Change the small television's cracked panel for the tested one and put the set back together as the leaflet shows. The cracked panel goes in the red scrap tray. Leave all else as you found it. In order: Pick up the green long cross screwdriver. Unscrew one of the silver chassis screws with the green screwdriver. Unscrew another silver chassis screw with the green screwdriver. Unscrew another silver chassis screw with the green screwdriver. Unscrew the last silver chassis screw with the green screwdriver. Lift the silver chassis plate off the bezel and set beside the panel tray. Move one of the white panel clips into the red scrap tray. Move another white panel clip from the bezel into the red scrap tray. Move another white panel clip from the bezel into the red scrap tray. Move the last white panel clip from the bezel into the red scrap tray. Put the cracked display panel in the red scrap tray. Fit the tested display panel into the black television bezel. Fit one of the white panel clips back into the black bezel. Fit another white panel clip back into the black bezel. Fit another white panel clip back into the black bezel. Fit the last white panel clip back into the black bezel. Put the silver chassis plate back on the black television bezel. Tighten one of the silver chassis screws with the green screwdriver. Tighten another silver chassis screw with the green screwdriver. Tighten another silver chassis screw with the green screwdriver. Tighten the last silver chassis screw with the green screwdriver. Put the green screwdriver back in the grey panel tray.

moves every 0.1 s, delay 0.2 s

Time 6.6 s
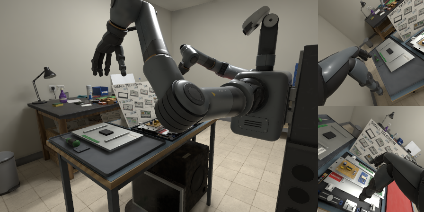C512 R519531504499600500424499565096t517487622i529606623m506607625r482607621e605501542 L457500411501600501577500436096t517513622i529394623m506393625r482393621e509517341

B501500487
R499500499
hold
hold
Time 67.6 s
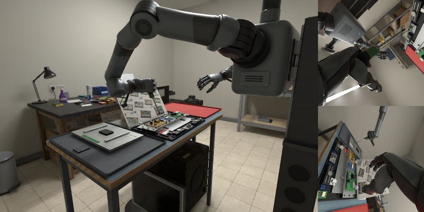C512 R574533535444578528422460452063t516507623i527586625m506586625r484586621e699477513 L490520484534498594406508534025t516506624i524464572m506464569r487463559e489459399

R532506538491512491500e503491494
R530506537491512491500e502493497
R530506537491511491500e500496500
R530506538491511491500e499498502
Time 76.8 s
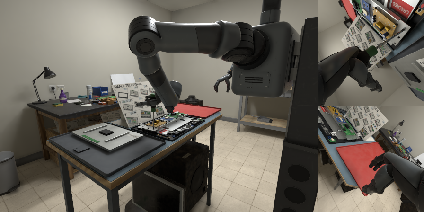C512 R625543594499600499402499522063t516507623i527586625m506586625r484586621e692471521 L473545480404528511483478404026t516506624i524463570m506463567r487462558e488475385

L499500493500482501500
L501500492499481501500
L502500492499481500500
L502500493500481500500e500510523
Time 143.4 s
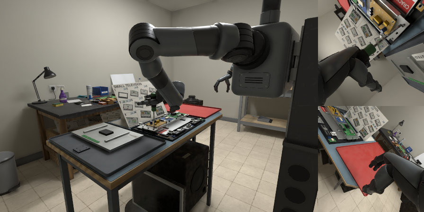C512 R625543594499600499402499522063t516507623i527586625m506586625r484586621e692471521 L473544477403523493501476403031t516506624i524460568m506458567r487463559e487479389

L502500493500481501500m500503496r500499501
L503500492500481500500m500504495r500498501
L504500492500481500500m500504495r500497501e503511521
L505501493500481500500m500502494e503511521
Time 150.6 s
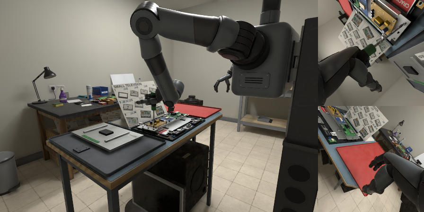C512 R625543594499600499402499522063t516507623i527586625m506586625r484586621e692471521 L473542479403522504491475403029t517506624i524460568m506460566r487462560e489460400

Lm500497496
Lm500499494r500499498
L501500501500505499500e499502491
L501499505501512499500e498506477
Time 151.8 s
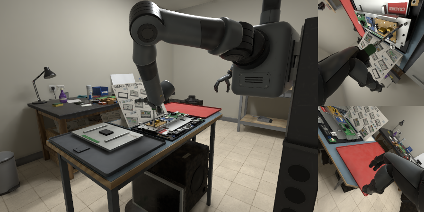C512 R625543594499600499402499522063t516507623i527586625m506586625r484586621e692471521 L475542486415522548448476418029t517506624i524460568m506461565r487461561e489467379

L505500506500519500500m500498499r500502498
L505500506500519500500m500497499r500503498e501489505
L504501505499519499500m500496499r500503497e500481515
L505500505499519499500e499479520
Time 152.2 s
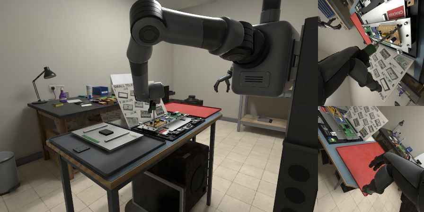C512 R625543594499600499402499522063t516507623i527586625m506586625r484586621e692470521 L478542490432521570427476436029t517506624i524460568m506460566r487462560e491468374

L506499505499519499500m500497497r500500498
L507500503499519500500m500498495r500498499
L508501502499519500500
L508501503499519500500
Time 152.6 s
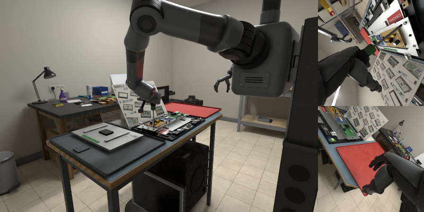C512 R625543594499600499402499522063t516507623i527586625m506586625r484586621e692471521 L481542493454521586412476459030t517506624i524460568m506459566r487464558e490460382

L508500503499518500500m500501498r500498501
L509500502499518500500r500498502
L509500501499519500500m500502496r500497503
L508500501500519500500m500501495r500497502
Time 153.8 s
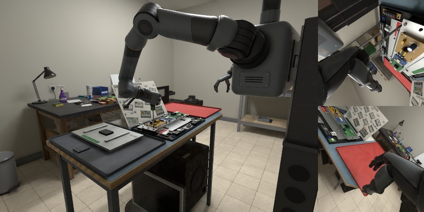C512 R625543594499600499402499522063t516507623i527586625m506586625r484586621e692471521 L495542493534522591411476539029t517506624i524460568m506460566r487462560e490458409

L507500496500518500500m500498496
L506500496500519500500m500498495r500498499
L505500495500518500500
L505500495500516500500
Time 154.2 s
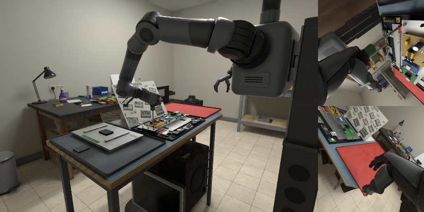C512 R625543594499600499402499522063t516507623i527586625m506586625r484586621e692471521 L499542491559522578426476563030t517506624i524460568m506459566r487465558e491462418

L505500495500514500500m500501498r500499501
L504500496500511500500r500498501
L502499498500506500500m500501496r500498502
Lm500500495r500497501
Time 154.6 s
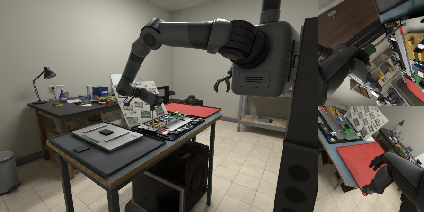C512 R625543594499600499402499522063t516507623i527586625m506586625r484586621e692471521 L502542488575522562443476578030t517506624i524460568m506460566r487463559e494465427

L500500499m500499494r500498499
Lr500499498
hold
hold
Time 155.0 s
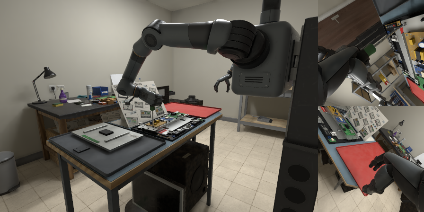C512 R625543594499600499402499522063t516507623i527586625m506586625r484586621e692471521 L502542488577522559445476580029t517506624i524460568m506461565r487461561e496465430

L500500500500501500500
L500500500500501499500m500499499r500502499
L501501500500500499500m500498499r500503498
L500501500m500497499r500503498
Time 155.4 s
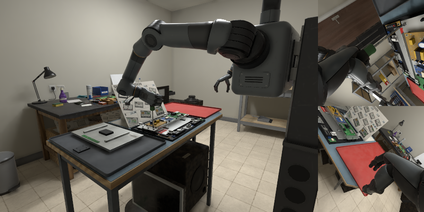C512 R625543594499600499402499522063t516507623i527586625m506586625r484586621e692471521 L502542488578522559446476581029t517506624i524460568m506461565r487461560e496466430

L500501500501500500500m500497498r500502497
L500502500m500497496r500500498
L500502500500500500500m500498495r500498498
L500502500500499500500
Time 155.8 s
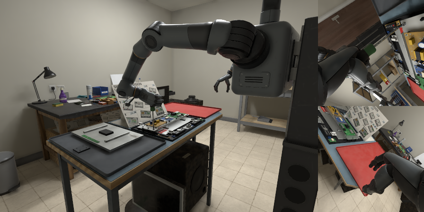C512 R625543594499600499402499522063t516507623i527586625m506586625r484586621e692471521 L502543488578520559446476580030t517506624i524460568m506459566r487464559e496467430

L498502501500495500500
L497502502500491500500m500500498r500498502
L495500504500486500500m500501498
L494500505500483500500m500501497r500497503
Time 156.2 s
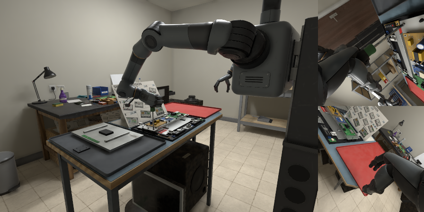C512 R625543594499600499402499522063t516507623i527586625m506586625r484586621e692471521 L502544489575521563442476577030t517506624i524460568m506459566r487463558e495467430

L494500506500482499500m500500495
L494500505500481499500m500499494r500498500
L493500504500481500500r500500498
L493500504500481500500
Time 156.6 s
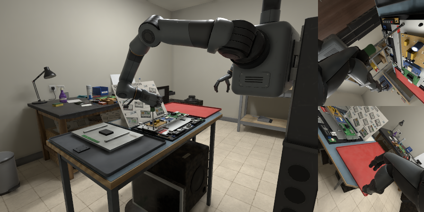C512 R625543594499600499402499522063t516507623i527586625m506586625r484586621e692471521 L499544492557521580424476560029t517506624i524460568m506461566r487461562e493463423

L493500504500481500500
L493500503500481500500
L492500501501481500500m500498499r500502498
L492501500501482500500m500497499r500503497
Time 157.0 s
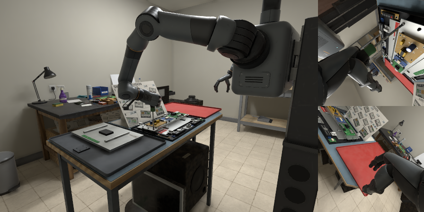C512 R625543594499600499402499522063t516507623i527586625m506586625r484586621e692471521 L495544494531521593410476536029t517506624i524460568m506461565r487461560e491458415

L492501501500482500500m500496499r500504496e497497477
L492502501500481500500r500503496e497499474
L491502499501481500500m500497496r500501497
L491501498501481500500m500498495r500498499e498503474
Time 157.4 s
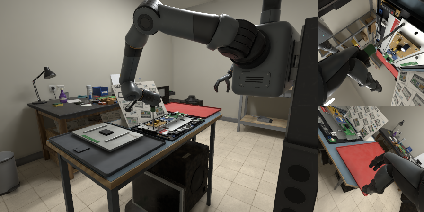C512 R625543594499600499402499522063t516507623i527586625m506586625r484586621e692471521 L490544495504521598403476509030t517506624i524460568m506459567r487465558e490455406

L491501499501481500500e498507471
L491501499501482500500e499508474
L492500498501482500500m500501498r500496503
L493500497501481500500m500501497r500495503
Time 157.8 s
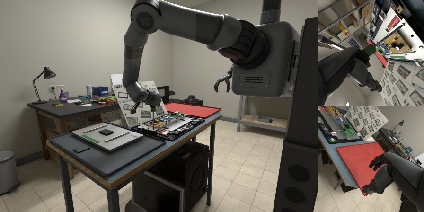C512 R625543594499600499402499522063t516507623i527586625m506586625r484586621e692471521 L485544494476521595405476481030t517506624i524460568m506459566r487464558e490456395

L493501497501481500500m500501496r500494503
L492501496501482500500m500500494
L493500495501482500500r500499499
L494499495501481501500m500499494r500503496
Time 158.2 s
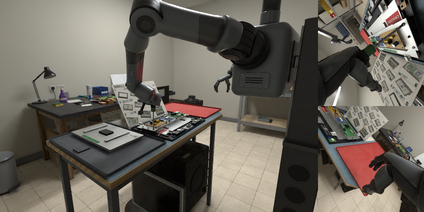C512 R625543594499600499402499522063t516507623i527586625m506586625r484586621e692471521 L481544493450521584414476455029t516506624i524460568m506460566r487459562e490460385

L494499495501481501500
L494499494501481500500e500514491
L494499494501481500500m500498499r500502499
L495499495501481501500m500497500r500503499
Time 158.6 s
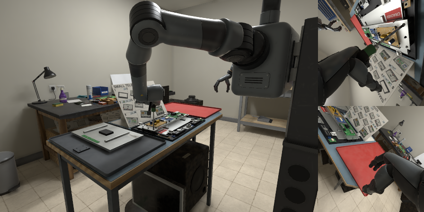C512 R625543594499600499402499522063t516507623i527586625m506586625r484586621e692471521 L477544489429521567430476433029t517506624i524460568m506461565r487461560e490469376

L495500494501481501500m500496499
L495500493500481501500
L497500495500488501500m500497496r500500499
L499500498m500498495r500498500
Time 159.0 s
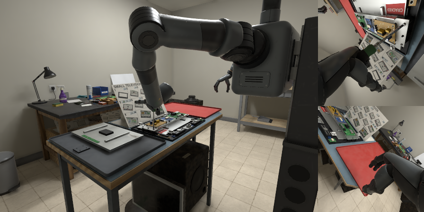C512 R625543594499600499402499522063t516507623i527586625m506586625r484586621e692470521 L475544486413521545451476416030t517506624i524460568m506459567r487464559e489471377

hold
L500500499500499500500
Lm500501498
Lm500501497r500498500
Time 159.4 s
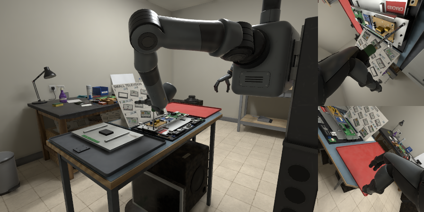C512 R625543594499600499402499522063t516507623i527586625m506586625r484586621e692470521 L474544485410521539457476413030t517506624i524460568m506459566r487463559e489472378

L499500500500499500500m500502496
L498500498500492500500m500501495
L497500495501485500500m500499494e497504515
L498500492500482500500r500499498e497505518
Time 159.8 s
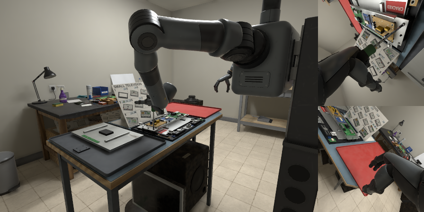C512 R625543594499600499402499522063t516507623i527586625m506586625r484586621e692470521 L474544484409521536459476412029t517506624i524460568m506461566r487462560e489472379

L498500491499481501500e496507517
L499500491500480501500e496510519
L500500492500480500500e498511522
L501500492500480500500e497511522
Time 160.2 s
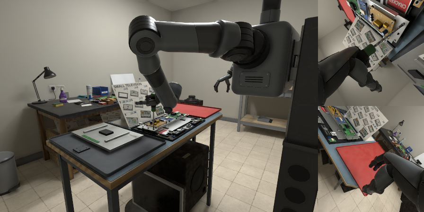C512 R625543594499600499402499522063t516507623i527586625m506586625r484586621e692471521 L473544480403521511484476404029t517506624i524460568m506461565r487462559e487474385

L501500492500481501500e499511521
L501500492500481501500e499512522
L502500493500480500500
L503500493500480500500
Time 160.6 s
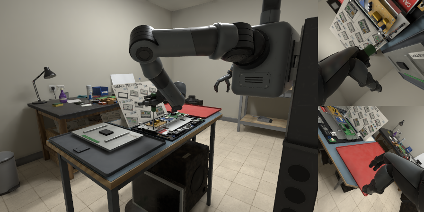C512 R625543594499600499402499522063t516507623i527586625m506586625r484586621e692471521 L473544475404521483512476404029t517506624i524460568m506461565r487462559e487479393

L503500493500481501500
L503500493500481501500
L504500493500481500500
L504500493500481500500e504511518
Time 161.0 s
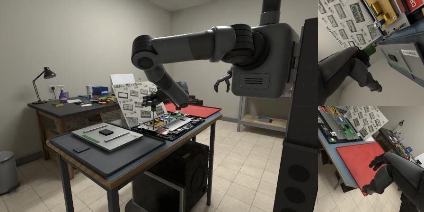C512 R625543594499600499402499522063t516507623i527586625m506586625r484586621e692472521 L474544471413521456539476411029t517506624i524460568m506461565r487462559e487484402

L505501493499481500500e504489528
Re500498500 L505501494500481500500e507464542
Re500500500 L505500495500481500500e511458544
L506499495499481500500m500498500r500501500e514468538
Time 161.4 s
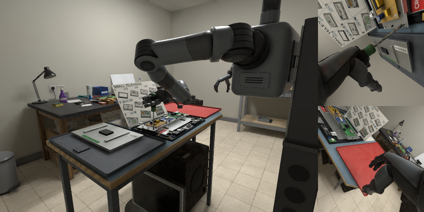C512 R625543594499600499402499522063t516507623i527586625m506586625r484586621e692471521 L477544467429521433562476426029t517506624i524460568m506461565r487462559e488486411

L506499495500480500500m500497500e514476531
L506499495500480500500m500496499r500502501e514482527
L507499496500481500500r500501500e513486523
L507499497501481500500m500497496e513489520
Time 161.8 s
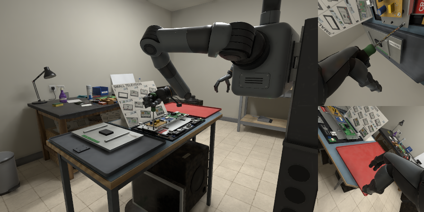C512 R625543594499600499402499522063t516507623i527586625m506586625r484586621e692472521 L481544464451520415581476447030t517506624i524460568m506460567r487463560e493472427

L507499497501481500500m500498495r500499498e512491517
L508498498501481500500e511493515
L508498498501481500500e510495514
L508500498500481499500m500501498r500499500e510497514
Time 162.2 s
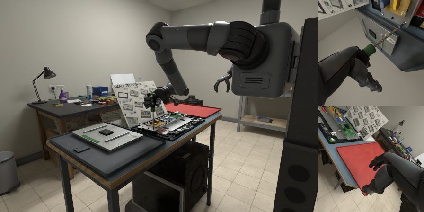C512 R625543594499600499402499522063t516507623i527586625m506586625r484586621e692471521 L485544462477520405593476472030t517506624i524460568m506459566r487463559e499467436

L508501499500481499500m500501497r500498501e511498513
L508501500500481500500m500501496e511499513
L508500501500481500500m500500495r500498500e510500512
L508500502500482500500m500499494r500498499e511500512
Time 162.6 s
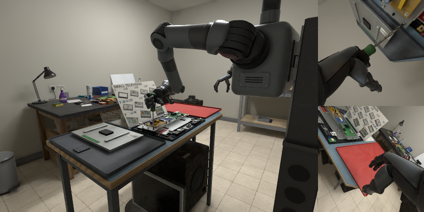C512 R625543594499600499402499522063t516507623i527586625m506586625r484586621e692471521 L490544461505520402597476500029t517506624i524460568m506460566r487462560e504465442

L508500502501482500500r500499498e511500511
L508499502501481500500e511500511
L508499503500481500500e512502512
L507500504500483500500e512503512
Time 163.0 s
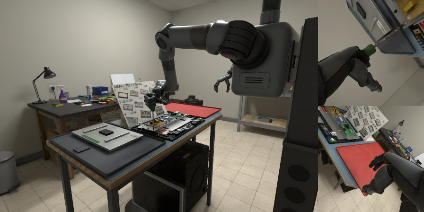C512 R625543594499600499402499522063t516507623i527586625m506586625r484586621e692471521 L495544462533521408593476527029t517506624i524460568m506461565r487461560e508465447

L506501504500485500500e512503511
L505500503500488500500m500498499r500502500e510502509
L503500502500491500500m500497499e507503506
L501500501m500496499r500502499e504501503
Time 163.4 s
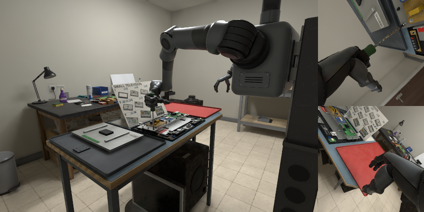C512 R625543594499600499402499522063t516507623i527586625m506586625r484586621e692471521 L498544465554520419583476550029t517506624i524460568m506461565r487462559e514466452

Le501500501
L500500500500500500500m500497497r500500498
Lm500498495r500498499
hold
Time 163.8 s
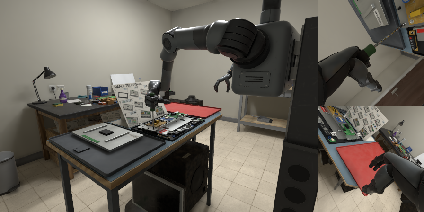C512 R625543594499600499402499522063t516507623i527586625m506586625r484586621e692470521 L499544465559520422580476555030t517506624i524460568m506459567r487464559e516467454

L499499500
L499498500m500501498r500499501
L499497500m500501497
L499496499501501500500m500501496
L497497498500507500500m500500495
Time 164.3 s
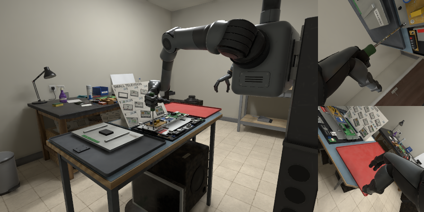C512 R625543594499600499402499522063t516507623i527586625m506586625r484586621e692470521 L499543465559520422580476555030t517506624i524460568m506460566r487463560e515467454

L495498497500514500500m500499494r500499499e507489503
L493499496500518500500r500499498e509486503
L492498496500519500500
L492498497500519500500
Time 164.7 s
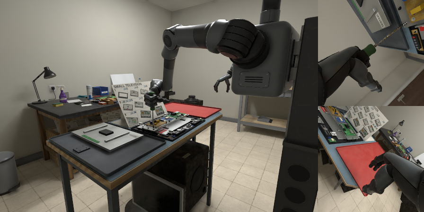C512 R625543594499600499402499522063t516507623i527586625m506586625r484586621e692471521 L497542464548520414587476543029t517506624i524460568m506461565r487462560e517464454

L492499498501518500500
L491499498501518500500m500498499r500501500
L492498498500519500500m500497499
L493499499500519501500m500496499
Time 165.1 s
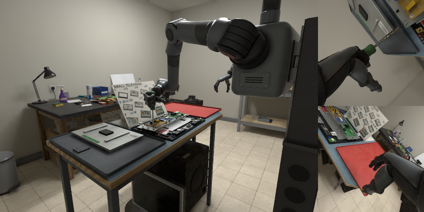C512 R625543594499600499402499522063t516507623i527586625m506586625r484586621e692471521 L492542462522520405595475517029t517506624i524460568m506461565r487462559e519458455

L493501500501519501500r500500499
L492501501501518500500m500497497r500499498e497490494
L492500501500518500500m500498495e494491492
L492500501500519500500e492492490
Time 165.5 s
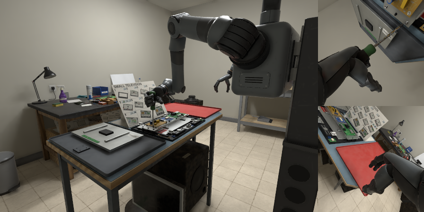C512 R625543594499600499402499522063t516507623i527586625m506586625r484586621e692471521 L488542462493520402596476489030t517506624i524460568m506459567r487463560e522452454

L492499502500519500500e491492489
L493498503501518500500m500501497r500500501e488494487
L494499503501518500500e488494487
L494500503500519500500m500501496e487496486
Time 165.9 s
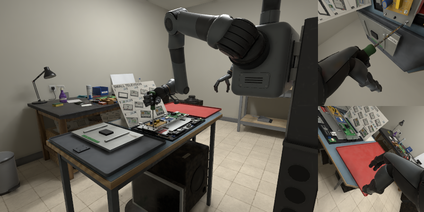C512 R625543594499600499402499522063t516507623i527586625m506586625r484586621e692471521 L483541463467520408589476462030t517506624i524460568m506459566r487463559e518449450

L494500504500519500500m500500495r500499500e488497487
L494501504500518500500m500499494r500499499e486499485
L493500505500518500500r500498498e482502482
L494500505500518500500e480504479
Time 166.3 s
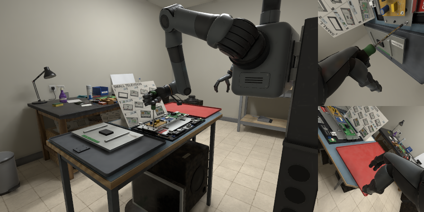C512 R625543594499600499402499522063t516507623i527586625m506586625r484586621e692471521 L479541465442520421575476438029t517506624i524460568m506461566r487463560e513447444

L495500505500519500500e479505477
L495500506500519500500m500498499r500501500e480506476
L495500506500518500500m500497499e481507474
L496500506500518500500m500496499r500502499e482508473
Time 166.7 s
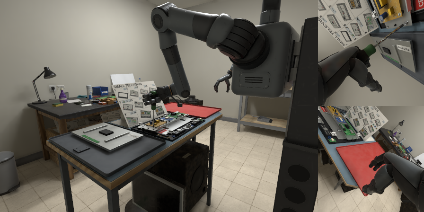C512 R625543594499600499402499522063t516507623i527586625m506586625r484586621e692471521 L476541469422520440555476420029t517506624i524460568m506461565r487462559e505448436

L496500506500519500500e483507471
L496500506500519500500m500497496r500500498e484508470
L497500506500519500500m500498495r500499498e485508468
L498500506500519500500e487509467
